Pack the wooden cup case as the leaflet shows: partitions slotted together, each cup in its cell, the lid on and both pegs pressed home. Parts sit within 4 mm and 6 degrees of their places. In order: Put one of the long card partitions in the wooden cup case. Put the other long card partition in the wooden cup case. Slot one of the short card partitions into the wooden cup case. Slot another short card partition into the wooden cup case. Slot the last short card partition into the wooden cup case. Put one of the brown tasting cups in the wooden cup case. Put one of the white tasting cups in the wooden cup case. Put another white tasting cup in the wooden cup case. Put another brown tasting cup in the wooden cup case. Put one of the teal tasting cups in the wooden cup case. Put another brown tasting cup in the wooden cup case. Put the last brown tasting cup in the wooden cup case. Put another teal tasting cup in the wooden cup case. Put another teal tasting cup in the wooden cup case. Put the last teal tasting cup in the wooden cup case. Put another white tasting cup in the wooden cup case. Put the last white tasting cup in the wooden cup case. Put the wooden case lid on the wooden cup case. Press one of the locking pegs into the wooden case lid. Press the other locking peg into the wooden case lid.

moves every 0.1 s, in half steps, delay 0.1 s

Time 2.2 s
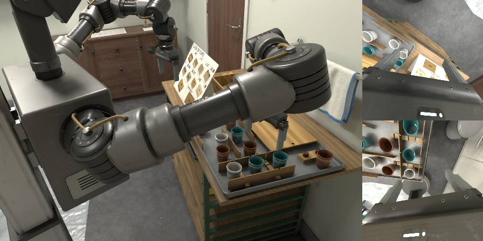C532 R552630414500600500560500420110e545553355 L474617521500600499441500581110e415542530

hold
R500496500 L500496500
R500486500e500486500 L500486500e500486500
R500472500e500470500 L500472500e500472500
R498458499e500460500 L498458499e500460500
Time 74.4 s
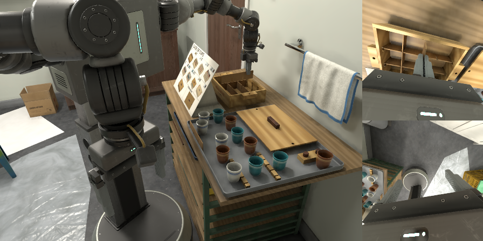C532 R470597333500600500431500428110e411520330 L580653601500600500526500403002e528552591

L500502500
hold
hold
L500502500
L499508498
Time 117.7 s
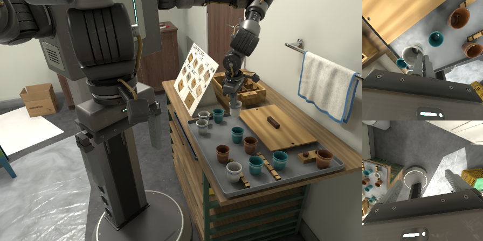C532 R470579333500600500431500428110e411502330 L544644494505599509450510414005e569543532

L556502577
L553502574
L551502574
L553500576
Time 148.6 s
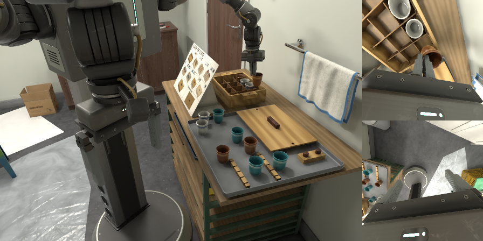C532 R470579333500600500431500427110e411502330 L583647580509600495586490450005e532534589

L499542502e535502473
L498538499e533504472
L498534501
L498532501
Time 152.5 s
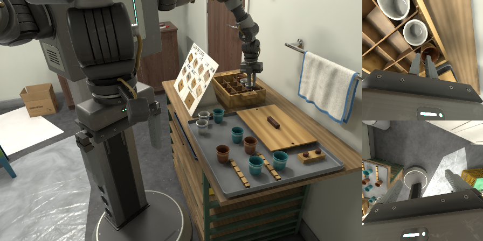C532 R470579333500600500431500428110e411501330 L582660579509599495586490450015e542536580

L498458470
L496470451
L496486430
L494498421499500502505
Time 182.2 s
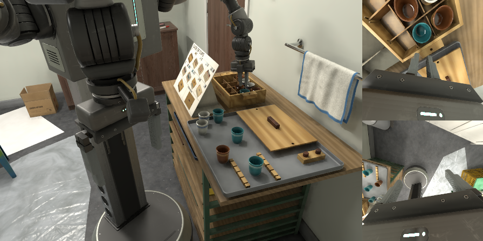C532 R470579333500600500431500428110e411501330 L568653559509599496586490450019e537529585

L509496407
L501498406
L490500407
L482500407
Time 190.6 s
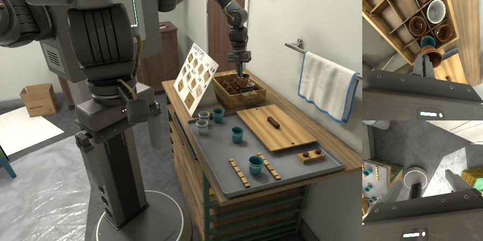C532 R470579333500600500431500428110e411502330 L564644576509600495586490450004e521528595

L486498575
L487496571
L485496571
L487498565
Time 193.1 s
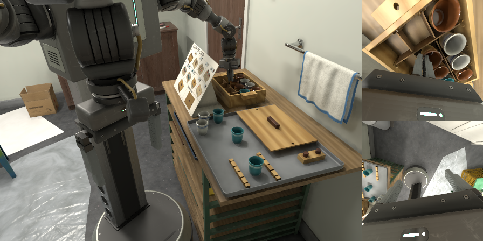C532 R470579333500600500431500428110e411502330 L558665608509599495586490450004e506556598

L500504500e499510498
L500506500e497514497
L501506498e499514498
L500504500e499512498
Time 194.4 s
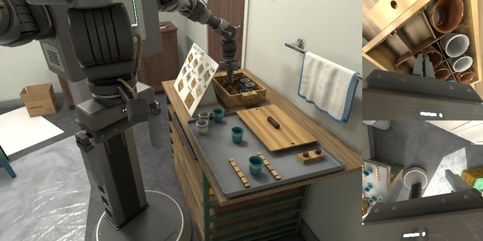C532 R470579333500600500431500428110e411502330 L558668607509599495586490450004e505560597

hold
hold
hold
hold
L500490500e493502502
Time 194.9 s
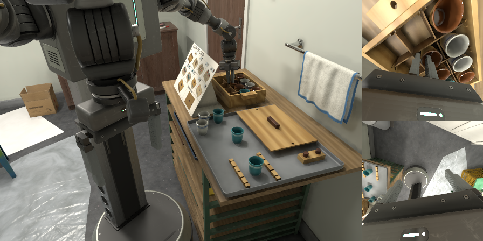C532 R470579333500600500431500428110e411502330 L558668607509599495586490450014e505560597

L500480500e488500505
L498472499e484496506
L498464499e483494508
L499456496e481492509
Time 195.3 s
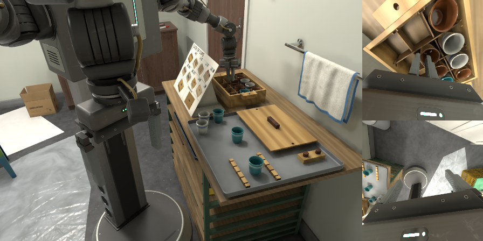C532 R470579333500600500431500428110e411502330 L558663607509599495586490450014e503560598

L501452488e483486509
L507460471501500502500e492486506
L510474451
L512486433501500502500
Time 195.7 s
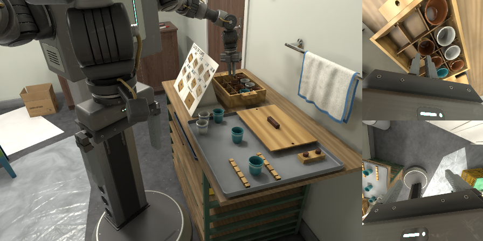C532 R470579333500600500431500428110e411502330 L559654603508600496586491450014e499557600

L513494420501500502500
L515498413501500504500
L518498410501500504505e536514486
L518498410501500504500e539514482
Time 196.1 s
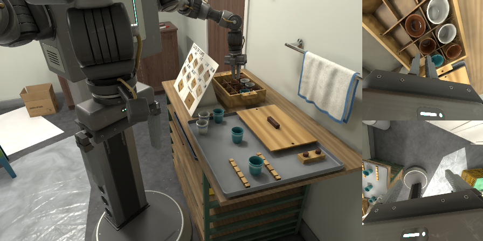C532 R470579333500600500431500428110e411502330 L562653586506600497586493450014e503558599

L518500410501500502500e546512480
L517500409501500502500e553508476
L515500413501500504497
L512498445e548480485
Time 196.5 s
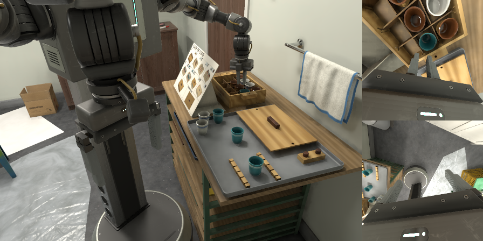C532 R470579333500600500431500428110e411502330 L566653566504600499586496450019e512561594

L503500482e532458497
Le527448502
Le527448500
Le526454497
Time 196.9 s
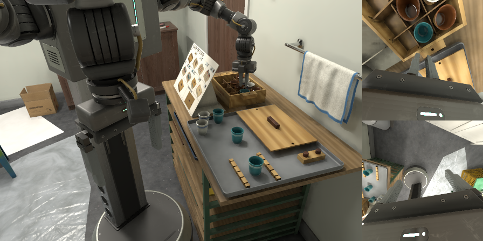C532 R470579333500600500431500427110e411502330 L567653561503600499586497450016e521553592

Le527456493
Le526460491
Le524464490
Le522468490
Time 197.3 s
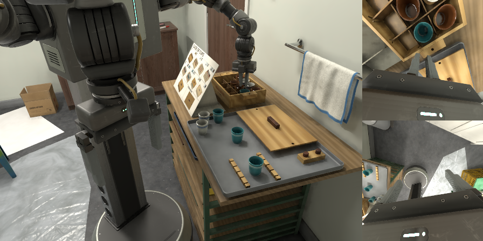C532 R470579333500600500431500427110e411502330 L567653561503600499586497450016e527544591

Le522472488
Le522474488
Le517478491
Le515482490
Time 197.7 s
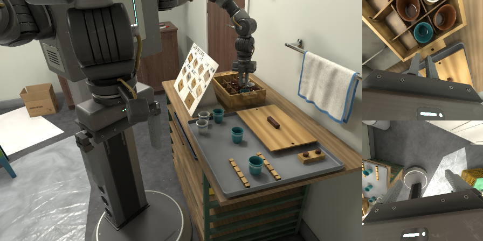C532 R470579333500600500431500428110e411502330 L567653561503600499586497450016e532537588

Le515482490
Re500498500 Le515484490
Le513488491
Re499498502 Le511488491
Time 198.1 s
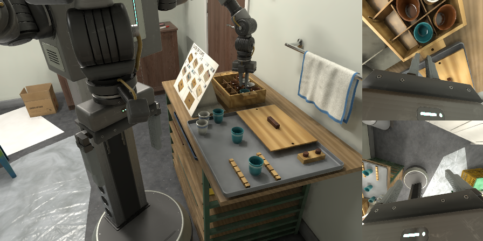C532 R470579333500600500431500428110e411501330 L567653561503600499586497450016e535534586

hold
Re499500502 Le511490493
hold
Re502500501 Le511490491
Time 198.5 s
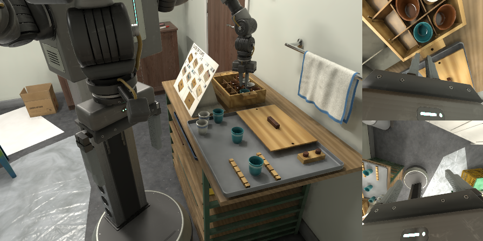C532 R470579333500600500431500428110e411501330 L567653561503600499586497450016e537531584

hold
Re498500499 Le511492491
hold
Re500500500 L501500482e514498488
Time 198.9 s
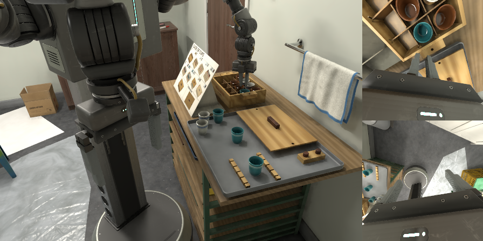C532 R470579333500600500431500428110e411501330 L567653561503600499586497450016e539530583

L511498441502500501500
L513498414503500503500
L517496407501500502500
L512498410501500504505
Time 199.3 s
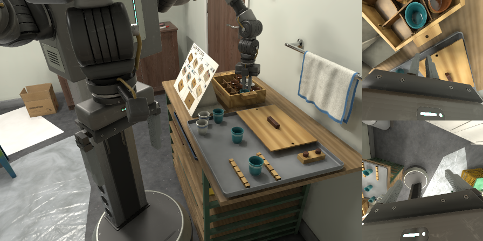C532 R470579333500600500431500428110e411501330 L569652548502600500586498450016e543533579

L507498406
L503500405503500503500
L501502406
L499502406501502502503
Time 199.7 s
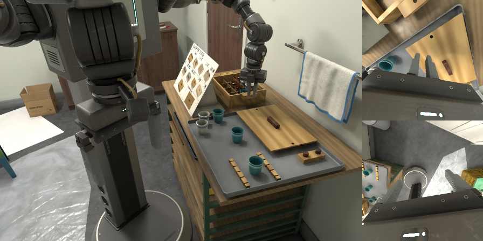C532 R470579333500600500431500428110e411501330 L570652526499600501586501450016e551545569

L494502407501500502500
L492502408501500502500
L490502407501500502500
L487502409
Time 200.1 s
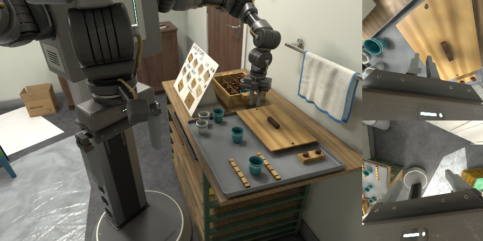C532 R470579333500600500431500428110e411501330 L569653508498600502586503449019e556552560

L484502406501500502500
L486502406e526530418
L486502406501500502500e526520412
L487500409501500502504e527504408
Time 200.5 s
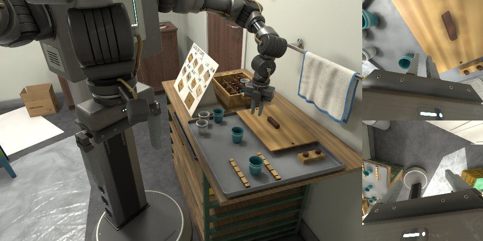C532 R470579333500600500431500428110e411501330 L566653488496600502586504450019e562560544

L489502411501500502500e524496405
L490502416e519492408
L489500417501500502497e514494410
L489500417e508498411
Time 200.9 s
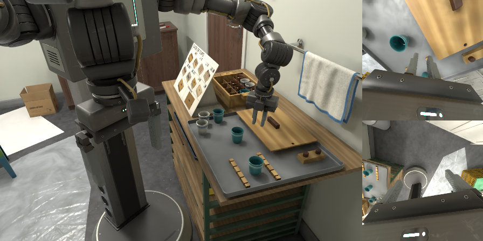C532 R470579333500600500431500428110e411501330 L564654469494600503586507450023e567560524

L488502421501500502500e505494414
L489502426e499492418
L492502429e496498424
L493500431500500500500
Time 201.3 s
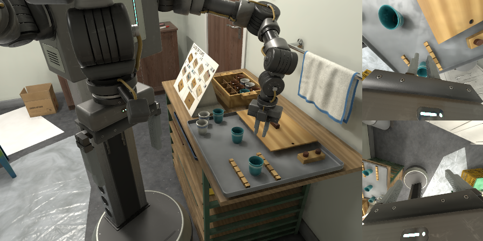C532 R470579333500600500431500428110e411501330 L562654452493600505586508450020e568559505

L493500438501500502500
L494500442501500502504
L496502444
L496502449
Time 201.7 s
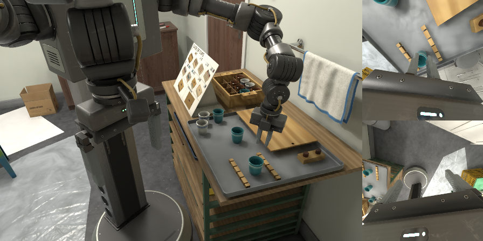C532 R470579333500600500431500428110e411501330 L561655438491599505586510450024e566560490

L495506453500500500497
L495514461
L495526474
L496532486
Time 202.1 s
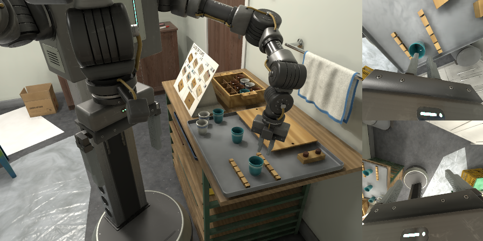C532 R470579333500600500431500428110e411501330 L560657429491599506586510450021e562561480

L499532496
L498530499
L500528500
L500524500
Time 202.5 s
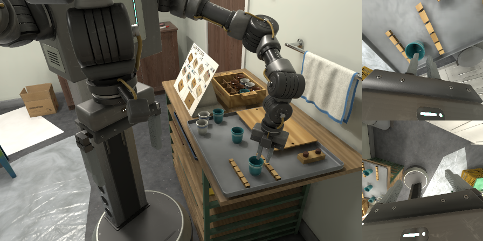C532 R470579333500600500431500427110e411501330 L559664428491599506586510450021e559565476

L500520500
L500518500
L500514500
L499510502
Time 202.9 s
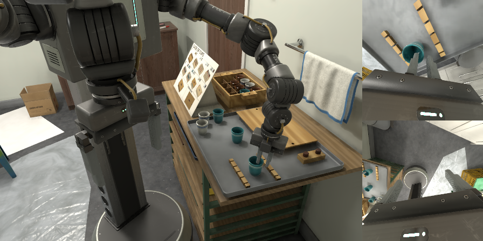C532 R470579333500600500431500428110e411501330 L559668427491599506586510450021e558568475

hold
hold
L500500500
hold
L500500500500500500479
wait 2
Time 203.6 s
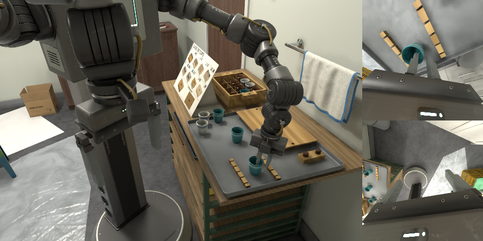C532 R470579333500600500431500428110e411501330 L559669428491599506586510450021e557569475

hold
hold
hold
hold
hold
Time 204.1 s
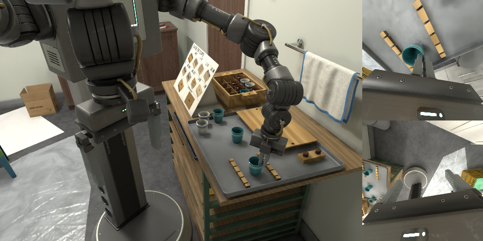C532 R470579333500600500431500428110e411501330 L559669428491599506586510450005e557569475

L500490500
L499480502
L499470502
L500464500
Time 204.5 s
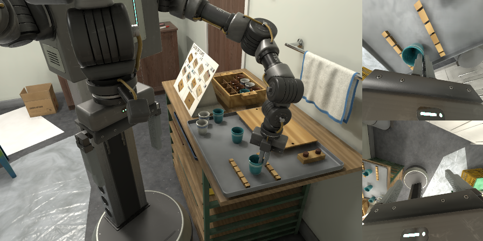C532 R470579333500600500431500428110e411501330 L559666428492599506586510450005e558568476

L500454500
L502446501
L502436501e519454508
L500432506e521440506
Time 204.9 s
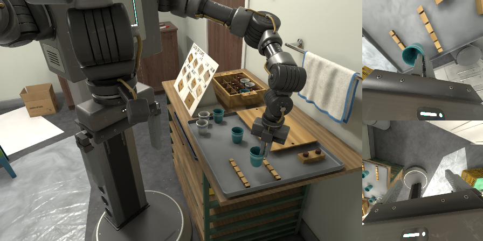C532 R470579333500600500431500428110e411501330 L560656428492600505586510450005e561562478

L502442530e527436527
L504460557e528452552
L507478581e528474575
L510492593
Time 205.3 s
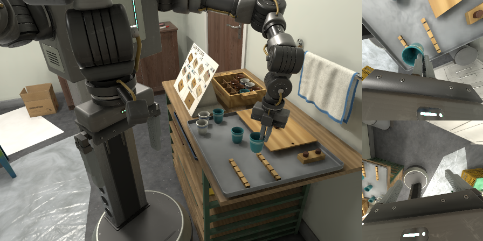C532 R470579332500600500431500428110e411501330 L560645436492600505586510450005e567551485

L511500597
L511500595
L513500596
L514498594
